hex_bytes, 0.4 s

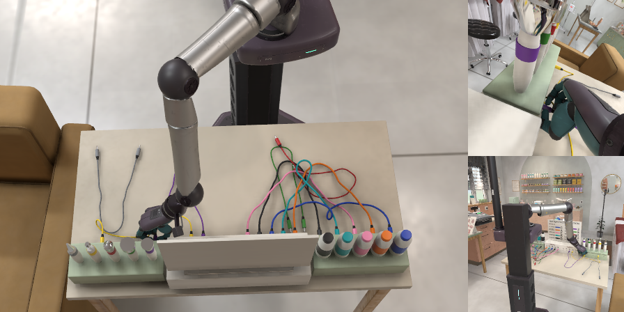R -256 1750 588, 0 96 -27, -100 0 1, 3, tips 17 34 106, 18 59 107, 6 44 69, -10 41 61, -21 40 55. Base. Camera 2581, -1 90 44, 100 1 0

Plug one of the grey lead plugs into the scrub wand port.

800800800800800800DDA7FE7D88037F98278028047FE82D8018018107FD8018237FD8017FD
